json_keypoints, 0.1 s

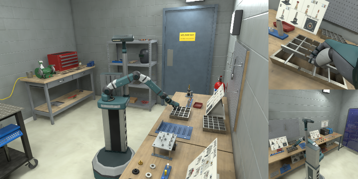R -78 727 50, -36 17 -92, 30 95 6, 1, tips 14 39 123, 20 55 124, 4 56 125. Base. Camera 1767 616 900, -93 -18 -32, -18 98 -3
{"arm": {"points": [-34.6, 706.4, 160.0, -80.8, 716.7, 49.2, -74.3, 736.8, 50.4], "thumb": [14.4, 39.5, 123.3], "index": [20.1, 54.8, 124.4], "middle": [4.0, 56.4, 124.6]}, "base": [0.0, 0.0, 0.000]}

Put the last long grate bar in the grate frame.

{"arm": {"points": [-33.0, 706.5, 156.6, -79.2, 716.9, 45.8, -73.2, 736.0, 46.9], "thumb": [16.8, 54.3, 117.4], "index": [19.8, 44.1, 119.7], "middle": [4.1, 50.9, 122.0]}, "base": [0.1, 0.0, -0.001]}
